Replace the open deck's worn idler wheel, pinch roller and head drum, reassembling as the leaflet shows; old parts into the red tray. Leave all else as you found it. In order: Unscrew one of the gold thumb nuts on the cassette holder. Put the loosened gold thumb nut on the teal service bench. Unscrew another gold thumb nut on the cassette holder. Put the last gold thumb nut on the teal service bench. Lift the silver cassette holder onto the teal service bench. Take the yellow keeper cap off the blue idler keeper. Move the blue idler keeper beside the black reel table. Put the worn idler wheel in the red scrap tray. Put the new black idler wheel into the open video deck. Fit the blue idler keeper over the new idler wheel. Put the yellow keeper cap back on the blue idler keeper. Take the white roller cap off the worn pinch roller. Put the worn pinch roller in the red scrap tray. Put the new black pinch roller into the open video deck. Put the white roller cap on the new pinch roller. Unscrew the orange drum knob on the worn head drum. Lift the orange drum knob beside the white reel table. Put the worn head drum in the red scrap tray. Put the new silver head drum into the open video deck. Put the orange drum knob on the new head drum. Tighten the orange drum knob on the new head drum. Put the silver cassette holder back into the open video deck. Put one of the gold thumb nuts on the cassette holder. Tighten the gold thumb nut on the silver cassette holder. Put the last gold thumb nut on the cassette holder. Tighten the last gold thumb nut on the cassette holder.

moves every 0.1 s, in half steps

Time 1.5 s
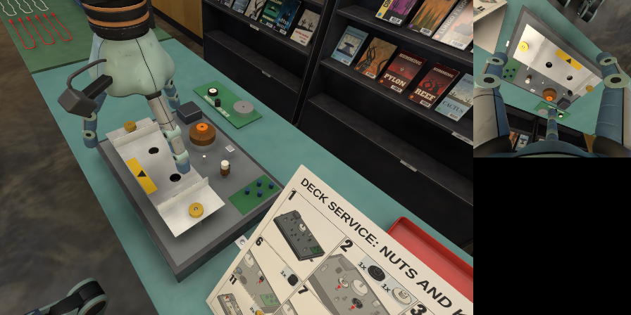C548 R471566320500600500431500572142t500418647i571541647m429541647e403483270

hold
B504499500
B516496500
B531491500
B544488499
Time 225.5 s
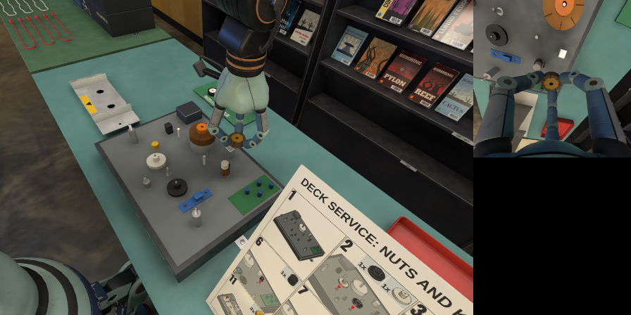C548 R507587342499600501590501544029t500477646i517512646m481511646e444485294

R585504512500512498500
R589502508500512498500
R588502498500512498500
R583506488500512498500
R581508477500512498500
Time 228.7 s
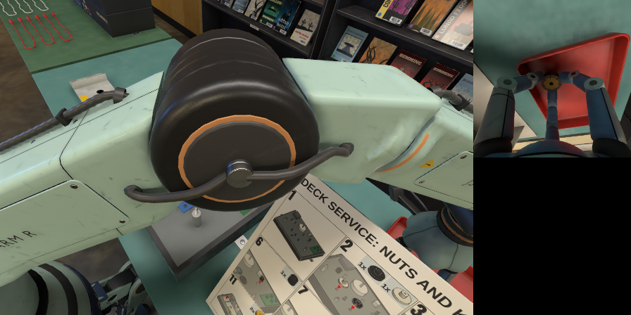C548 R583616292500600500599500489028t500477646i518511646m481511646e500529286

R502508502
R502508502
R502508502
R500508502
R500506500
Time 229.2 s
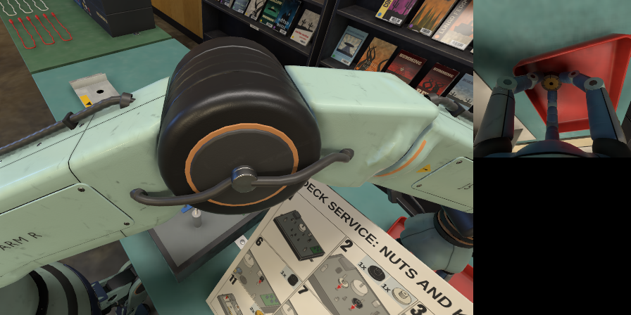C548 R584618292500600500599500489028t500477646i518511646m481511646e501531286

R500504500
R500504500
R500504500
R500504500
R500506500
R500500500
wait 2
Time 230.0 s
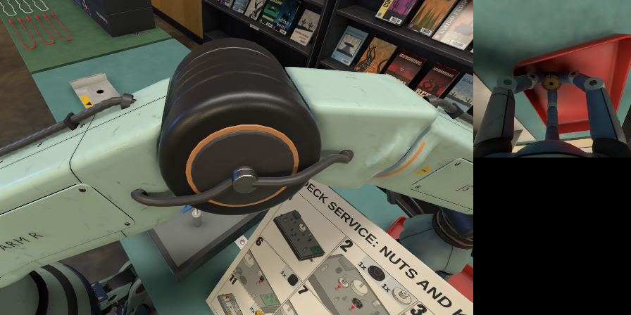C548 R584619292500600500599500489028t500477646i518511646m481512646e501531286

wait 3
Rt501508497i492496497m510492495
R502500502t500503499i497499499m504497498
Rt500499500i501500500m499500500
Rt500497500i503501500m497502500
Rt500497500i503502500
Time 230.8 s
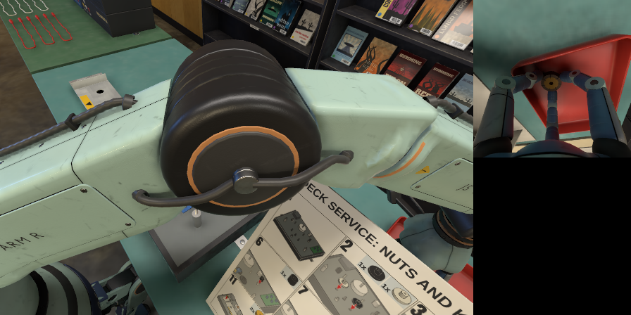C548 R584619292500600500599500489033t500474647i520512646m479513646e501531286

hold
Ri501501500
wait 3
R498494500
R498484498
R500472498i501501500m498501500
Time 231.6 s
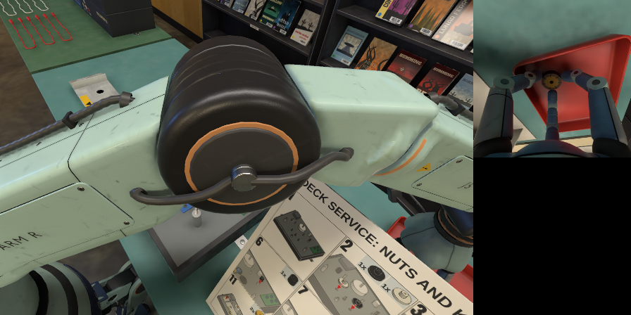C548 R584617292500600500599500489036t500473647i521513646m478513646e501530286

R500468500i502501500
R500472500500498500500m498500500
R500478500500496500500
R500470500500494500500
R500458500500494500500
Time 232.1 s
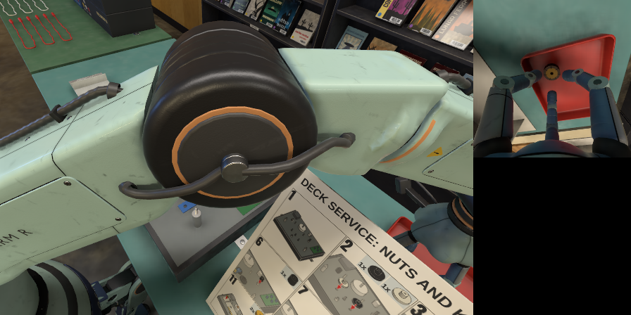C548 R584609292500600500600500492039t500473647i523514646m476514646e499528286

R496446504500492500500
R489442515500492500500
R472448538500492500500
R456462559500492500500
R445476572500492500500
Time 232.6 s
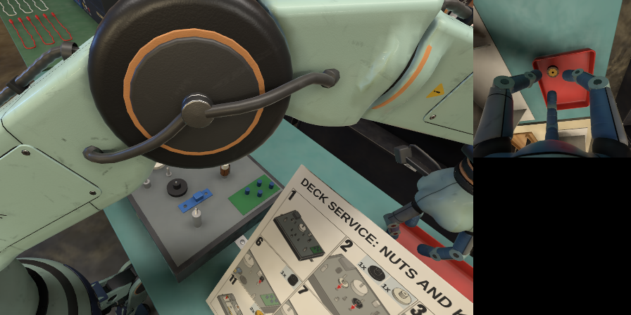C548 R578596300501600500600499500039t500473647i523514646m476514646e493519289

R443486574500490502500t500499500i501500500
R445492574500490502500
R445494574500490502500
R443492574500490500500
R445492572502490500500m499501500
